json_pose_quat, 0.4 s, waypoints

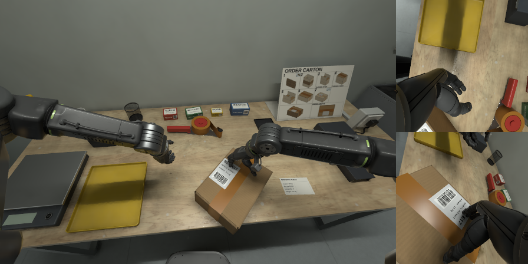R 419 -168 1017, -20 -26 -94, 58 75 -33, 81, tips 13 -11 103, 17 88 105, 3 90 105, -10 90 102, -24 88 86. L 486 110 1068, 75 -37 -54, 40 -40 83, 25, tips 12 -20 104, 17 -58 105, 4 -59 105, -11 -59 102, -23 -61 92. Base. Head 0 49. Camera 133 0 1558, 66 0 -75, 0 -100 0
{"right": {"position": [0.419, -0.168, 1.017], "rotation": [0.053, -0.320, -0.933, 0.158], "gripper": 0.081, "thumb": [0.013, -0.011, 0.103], "index": [0.017, 0.088, 0.105], "middle": [0.003, 0.090, 0.105], "ring": [-0.010, 0.090, 0.102], "little": [-0.024, 0.088, 0.086]}, "left": {"position": [0.486, 0.110, 1.068], "rotation": [0.381, 0.785, 0.394, 0.289], "gripper": 0.025, "thumb": [0.012, -0.020, 0.104], "index": [0.017, -0.058, 0.105], "middle": [0.004, -0.059, 0.105], "ring": [-0.011, -0.059, 0.102], "little": [-0.023, -0.061, 0.092]}, "base": [0.000, 0.000, 0.000], "head": [0.000, 0.849]}

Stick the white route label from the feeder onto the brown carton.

{"right": {"position": [0.418, -0.168, 1.007], "rotation": [0.052, -0.320, -0.933, 0.158], "thumb": [0.013, -0.010, 0.103], "index": [0.017, 0.090, 0.104], "middle": [0.003, 0.089, 0.105], "little": [-0.023, 0.088, 0.085]}, "left": {"position": [0.485, 0.110, 1.068], "gripper": 0.026}, "head": [-0.002, 0.849]}
